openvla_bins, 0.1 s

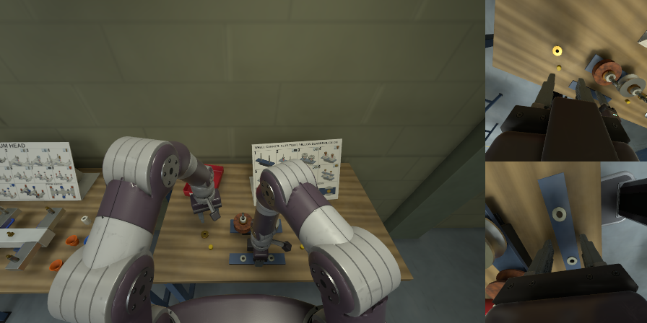R 61 362 773, -1 71 70, -4 70 -71, 52. L -123 202 743, 0 72 70, 95 -21 22, 43. Base. Camera 835, 0 -72 -70

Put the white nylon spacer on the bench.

140 118 120 127 137 137 140 146 126 133 129 134 132 116 128 128 128
